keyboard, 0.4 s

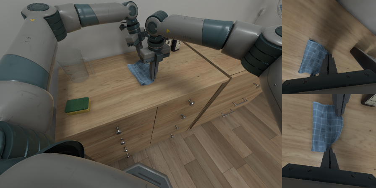R 65 426 471, 2 100 1, 91 -2 41, 3. L 14 423 617, 28 95 -12, 48 -3 88, 2. Camera 455, 0 77 63, 100 0 0

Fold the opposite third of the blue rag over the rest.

R> a4 r15 s2 i1 l2 L> a10 r13 s5 i2 e10 l1 z2
